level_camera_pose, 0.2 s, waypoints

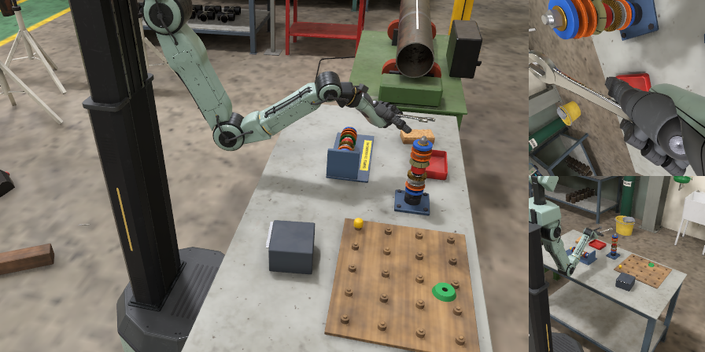R 421 666 1360, 92 -14 37, 23 95 -21, 0, tips 79 115 95, 29 55 68, 6 53 65, -16 51 59. Base. Camera 894, -1 56 83, 100 2 0
R605667590592486537523595479000t500500500i500500500m500500500r500500500 B500500500

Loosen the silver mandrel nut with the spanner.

R602665590593480530523597492000i500502498m500502499r500501499
